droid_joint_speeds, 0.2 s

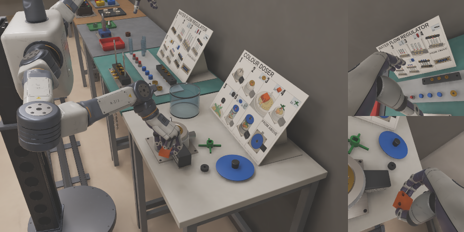R joints 110 87 -120 128 51 -74 78, 442 -406 107, -7 0 -100, 87 -49 -6, 31, tips 15 22 124, 23 69 125, 6 68 125, -10 42 56, -22 42 51. L joints 127 57 -92 116 83 -106 83, 478 277 384, 0 0 -100, -86 -52 0, 96, tips 15 12 123, 21 -106 124, 4 -106 125, -13 -107 122, -28 -104 102. Torso joints 715. Base. Camera 289 -1259 809, 17 82 -55, 98 -21 0

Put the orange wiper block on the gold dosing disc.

[0.09, 0.39, 0.25, 0.01, 0.50, 0.60, -1.51, 0.83, 0.000, 0.000, 0.000, 0.000, 0.000, 0.000, 0.000, 0.000, 0.000, 0.000, 0.000, 0.000, 0.000, 0.000, 0.000, 0.00, 0.00, 0.00, 0.00, 0.00, 0.00, 0.00, 0.00, 0.000, 0.000, 0.000, 0.000, 0.000, 0.000, 0.000, 0.000, 0.000, 0.000, 0.000, 0.000, 0.000, 0.000, 0.000, 0.000, 0.000, 0.000, 0.00]
